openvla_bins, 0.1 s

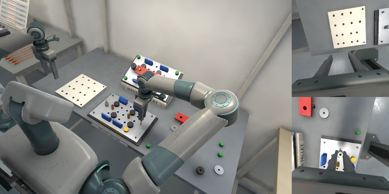R -21 108 970, -9 70 71, -51 57 -64, 21. L -547 -133 1025, -9 70 71, 85 42 -31, 66. Base. Camera 867, 9 -70 -71

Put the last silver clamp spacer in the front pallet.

127 129 128 128 128 128 0 128 128 128 128 128 128 131 128 128 128
